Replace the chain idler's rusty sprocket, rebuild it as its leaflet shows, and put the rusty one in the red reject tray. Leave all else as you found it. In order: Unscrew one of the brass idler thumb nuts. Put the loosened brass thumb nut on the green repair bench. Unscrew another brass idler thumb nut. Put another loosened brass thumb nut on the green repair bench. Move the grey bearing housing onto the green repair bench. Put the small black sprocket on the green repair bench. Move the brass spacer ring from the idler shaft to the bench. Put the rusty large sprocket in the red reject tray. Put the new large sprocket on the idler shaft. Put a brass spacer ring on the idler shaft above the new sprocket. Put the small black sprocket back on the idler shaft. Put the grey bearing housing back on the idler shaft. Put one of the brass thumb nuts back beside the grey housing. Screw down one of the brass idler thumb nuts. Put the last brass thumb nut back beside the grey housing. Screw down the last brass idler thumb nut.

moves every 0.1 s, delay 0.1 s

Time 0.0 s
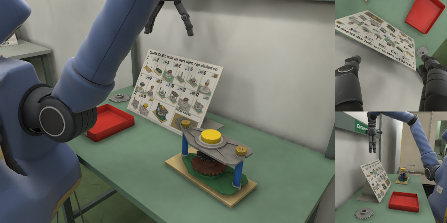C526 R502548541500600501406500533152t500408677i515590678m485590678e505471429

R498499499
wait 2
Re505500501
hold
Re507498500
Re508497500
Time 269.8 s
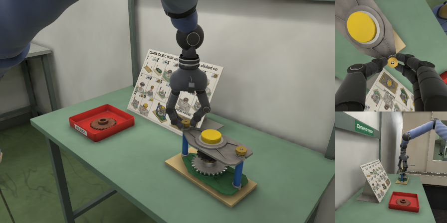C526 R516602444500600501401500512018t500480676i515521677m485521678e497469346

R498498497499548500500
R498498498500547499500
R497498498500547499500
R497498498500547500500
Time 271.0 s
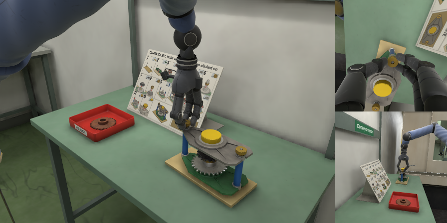C526 R515602444500600500563500578018t500481676i515521677m485520678e501479341

R498498501500537500500
R498498501500527500500
R499498500499515500500e505507501
R499498500
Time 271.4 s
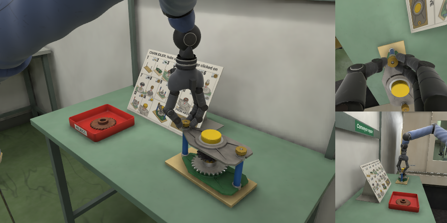C526 R515602444500600500592500539018t500481676i515521678m485520678e502481341

Rt500512496i500488496m500489496
Ri500489496m500490496
Rt500509497i500492497m500493497
R499498500500497500500t500503499i500498500m500498500
R500498500500492500500t500500499i500501500m500501500
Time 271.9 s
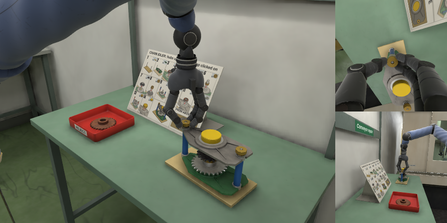C526 R515602444500600499593500538019t500480676i515521677m485521677e503482341

R500498500501481500500t500498499i500502500m500502500
R499499500501470500500t500498500i500503500m500503500
R499499499500461500500t500497500i500504500m500504500
R500499499500456500500i500503500
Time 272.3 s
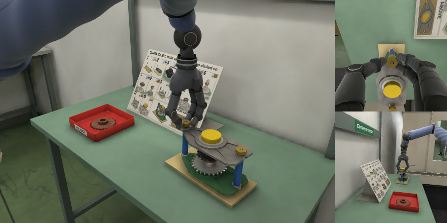C526 R515602444500600500574500567024t500476676i515524678m485523678e502481341

R500499499500454500500t500498500m500502500
R500498499500453500500t500498500m500502500
R500498499500453500500t500498500i500501500
R500499500500453500500t500498500
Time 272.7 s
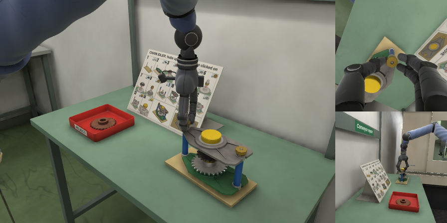C526 R515602444500600500513500599030t500474676i515526678m485526678e501477343

R499499500500453500500
R499498500501453500500
R499498500501452500500
R500498500500453499500
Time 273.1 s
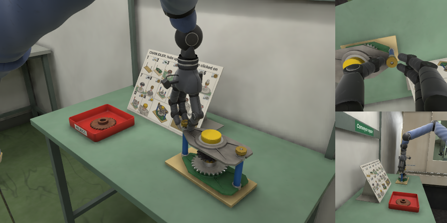C526 R515602444500600500445500583032t500472676i515527678m485527678e500474344

R500498501500453499500
R500499501500453500500
R499499500500453500500
R499499500500453500500
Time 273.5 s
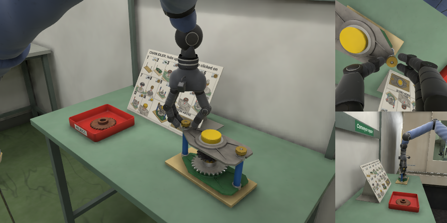C526 R516602444500600500404500527032t500472676i515527678m485527678e498470346

R499498500500452500500
R499498501501453500500
R498499501501453500500
R498499500500453500500e500497504
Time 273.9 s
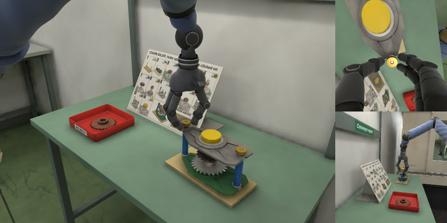C526 R515602445500600500410500457032t500472676i515527678m485527678e497466348

R498498500500453500500
R498498500500453500500
R498498500500453500500
R498499500500453500500
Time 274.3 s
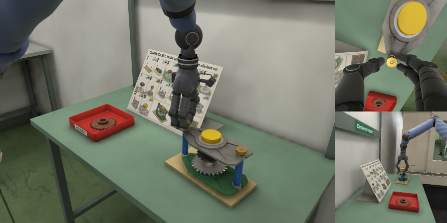C526 R515602444500600500461500408032t500472676i515527678m485527678e495463350

R498499500501453500500
R498498499501452500500
R498498499500453500500
R498499499500453500500
